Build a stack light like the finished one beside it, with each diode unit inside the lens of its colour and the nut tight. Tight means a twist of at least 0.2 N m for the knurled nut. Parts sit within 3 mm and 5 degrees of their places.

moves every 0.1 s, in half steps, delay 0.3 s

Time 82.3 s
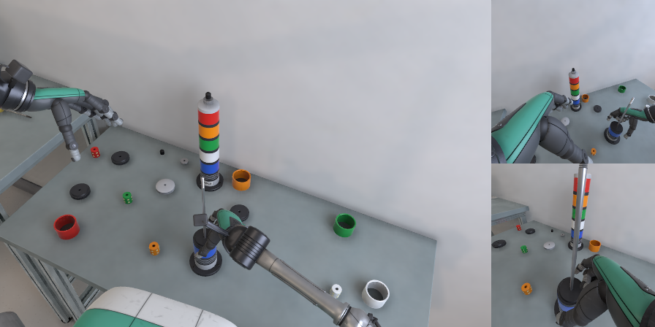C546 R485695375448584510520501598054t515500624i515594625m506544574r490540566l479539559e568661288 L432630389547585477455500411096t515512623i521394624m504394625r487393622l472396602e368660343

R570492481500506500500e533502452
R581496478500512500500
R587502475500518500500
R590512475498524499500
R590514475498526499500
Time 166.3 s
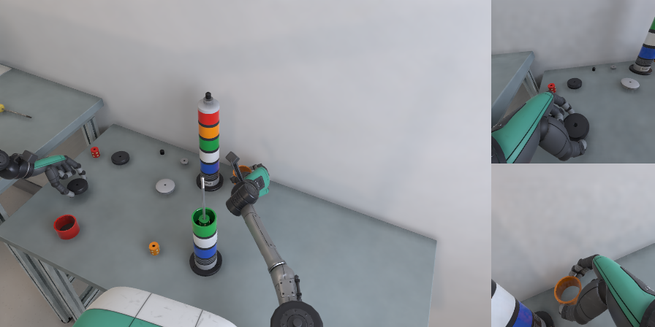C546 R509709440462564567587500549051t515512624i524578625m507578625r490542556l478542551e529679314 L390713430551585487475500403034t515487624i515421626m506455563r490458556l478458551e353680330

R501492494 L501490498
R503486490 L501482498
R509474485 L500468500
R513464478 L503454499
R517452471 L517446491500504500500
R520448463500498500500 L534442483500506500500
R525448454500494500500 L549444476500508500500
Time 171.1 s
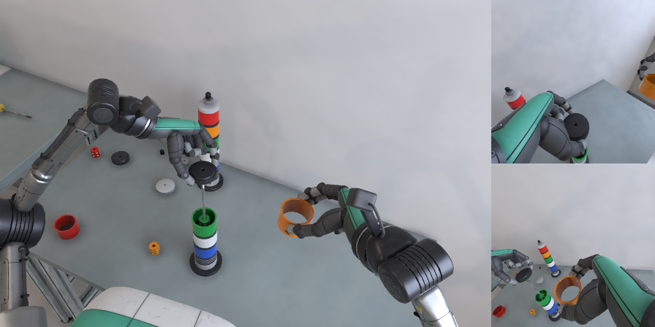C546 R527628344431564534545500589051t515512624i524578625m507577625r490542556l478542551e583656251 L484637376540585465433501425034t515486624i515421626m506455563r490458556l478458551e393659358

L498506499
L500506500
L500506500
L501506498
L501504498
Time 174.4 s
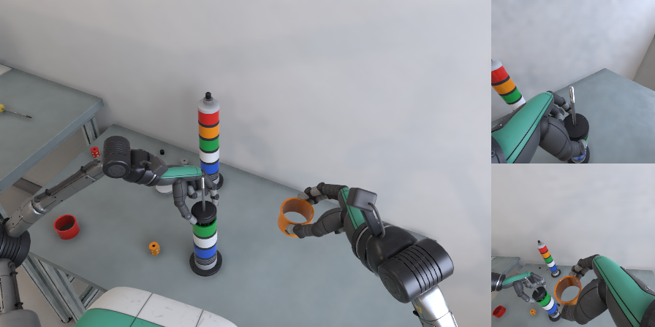C546 R527627344431564534545500589051t515512624i524578625m507577625r490542556l478542551e582657253 L484668375540585465433501425034t515486624i515421626m506455563r490457556l478458551e380676356

hold
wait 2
Rt502510499 Lt500495500i500505500
Lt499500500i500501500
Lt500501500i500499500
Lt500501500i500498500
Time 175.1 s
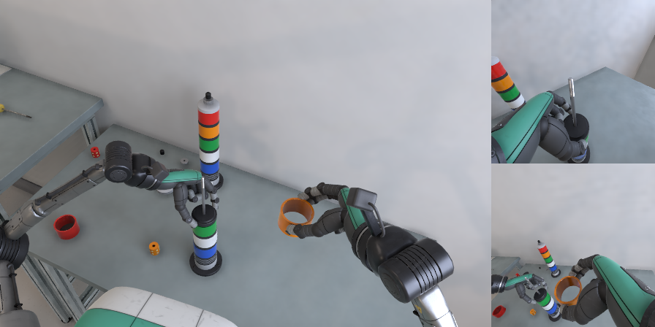C546 R527628344431564534545500589051t514512624i524578625m507577625r489543556l478542551e583657253 L484671375540585465433501425034t516487624i515421626m506455563r490457556l478458551e379677355

Lt500502500i500498500
Lt500503500i500497500
Lt500508500i500492500m500501504r500501504l500502503
Lt500511500i500489500m500502507r500501503
Lm500502507r500502507l501502506
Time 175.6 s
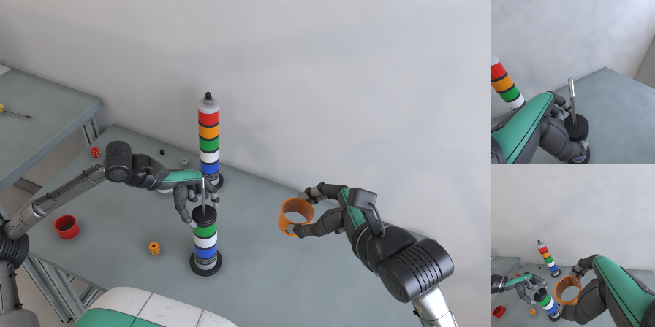C546 R528628344431564534545500589051t516512624i524578625m507577625r489543556l478542551e583657253 L484671375540585465433501425037t515489624i515418626m506455563r490457556l478458551e379677355

Lm500500506r500501504l500500504
Lt500501500m500499504l500500502
Lm500499503r500500502l500500502
hold
Lr500500502
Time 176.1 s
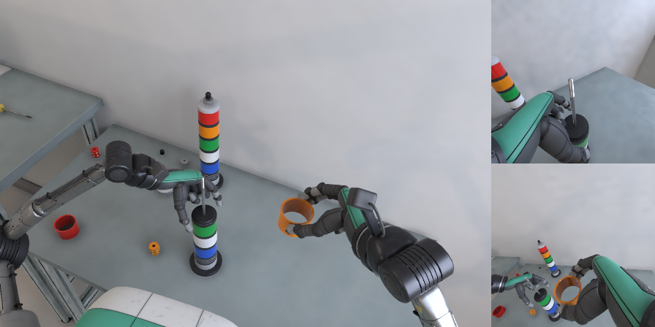C546 R528628344431564534545500589051t516512624i524578625m507577625r489543556l478542551e583657253 L484671375540585465433501425053t515500624i515407626m506457571r490459562l479460556e379677355

Lr500500502l500500501
hold
Ll501501501
L493498503
L483498513
L471496525
Rt499510499 L459496534
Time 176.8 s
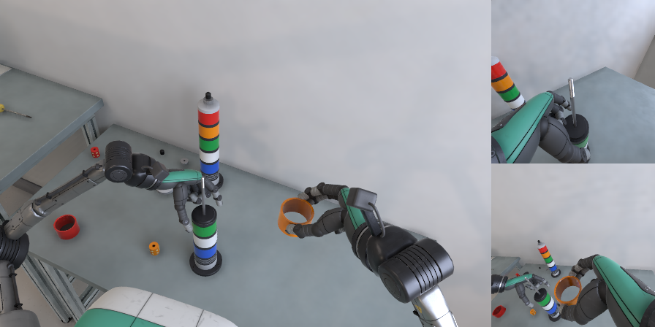C546 R528628344431564534545500589051t516512624i524578625m507577625r489543556l478542551e583657253 L484671375540585465433501425054t515500624i515407626m506456574r490459566l479461559e379677355

L451502536
L444514532
L442532523499502502500
L442548512501504503500
L443560501502504501500t500494500i500504500
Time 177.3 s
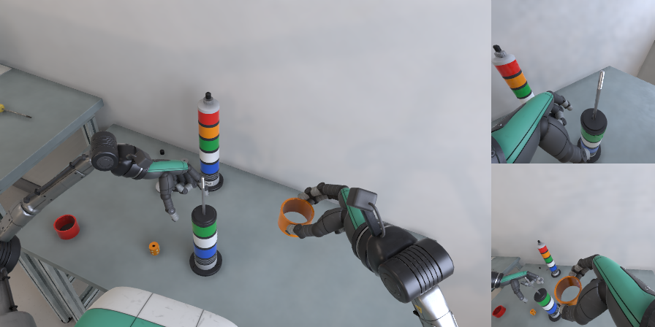C546 R528628344431564534545500589051t515512624i524578625m507577625r489543556l478542551e583657253 L475672383540585465433501425054t515500624i515407626m506456574r490459566l479461559e376678353

L443564494502504501500t500489500i500510500
Rt501510499m499494498 L446566493502504501500t500488500i500510500
L453570493501504503500t500489500i500510500
L464570495499504502500t500501500i500502500
L474566494t500496500i500504500
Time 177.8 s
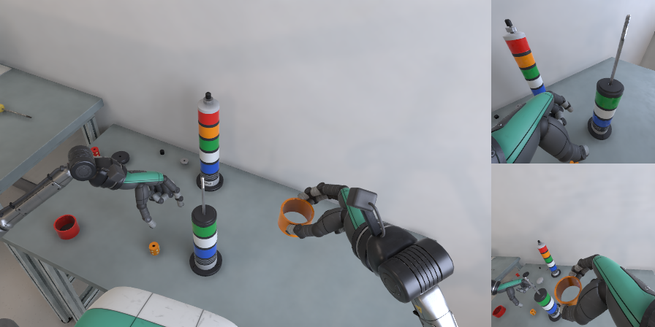C546 R527628344431564534545500589051t515512624i524578625m507577625r489543556l478542551e583657253 L460686385538586465431501427043t515493624i515414626m506456574r490459566l479461559e363681343

L481556493t500501500
L486548492t500497500i500505500
L492538493t500496500i500504500
L496528495
L498518496t500499500i500503500
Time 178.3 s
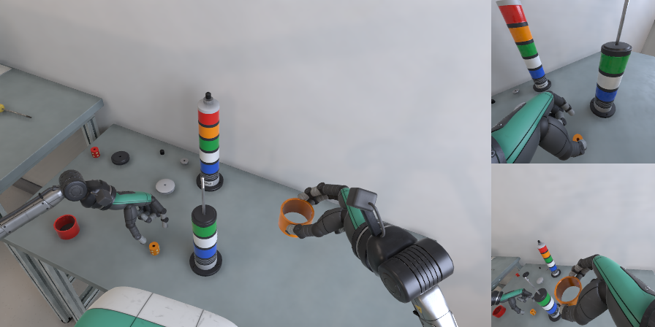C546 R528628344431564534545500589051t515512624i523578625m506577625r489543556l478542551e583657253 L452703384537586464430500429033t515487625i515421626m506456574r490459566l479461559e354680332

Lt501494499i501508499m500500499r500500499l500499499
Lt500498500i500500499m500500501r500500501l500500501
Li500498500m500500501l500500501
hold
L500502500
